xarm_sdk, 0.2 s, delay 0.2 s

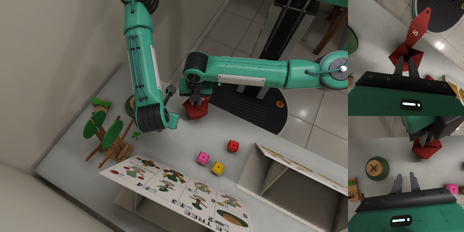R 568 -318 122, -50 -3 -87, -5 100 0, 22. L 456 -245 92, -3 8 -100, -29 95 8, 15. Base. Camera 918 -153 888, -42 -16 -89, -37 93 1
right.set_servo_cartesian([567.5, -317.7, 121.7, 180.0, -29.8, -177.0])
right.set_gripper_position(169)
left.set_servo_cartesian([455.6, -245.1, 92.2, 175.4, -0.4, -163.3])
left.set_gripper_position(116)
base.move(0.0, 0.0, 0.0)

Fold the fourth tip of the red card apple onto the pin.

right.set_servo_cartesian([567.6, -315.9, 122.3, 180.1, -29.8, -177.0])
left.set_servo_cartesian([455.5, -242.7, 82.3, 178.4, -0.4, -163.3])
left.set_gripper_position(115)
base.move(0.0, -0.1, 0.0)
